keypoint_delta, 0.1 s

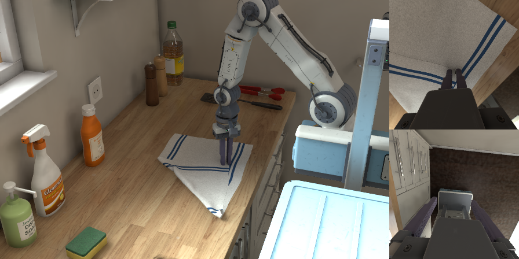R 594 741 1498, 0 100 0, 94 0 -34, 80. L 86 926 1408, 0 100 0, 96 0 29, 9. Camera 1850, -1 50 87, 100 2 0

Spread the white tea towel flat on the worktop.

R500500500 L497502498495500499504500502
